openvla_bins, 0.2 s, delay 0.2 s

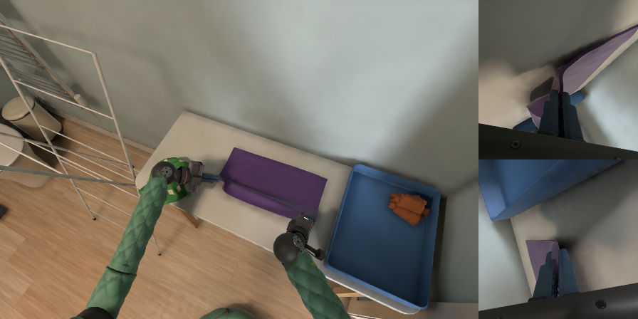R 256 213 894, 54 -21 81, -21 90 38, 4. L -89 78 1005, 88 13 45, 26 -93 -25, 3. Base. Camera 953, -8 -48 -87

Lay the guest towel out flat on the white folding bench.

127 128 128 128 128 128 12 127 127 128 128 128 128 0 128 128 128
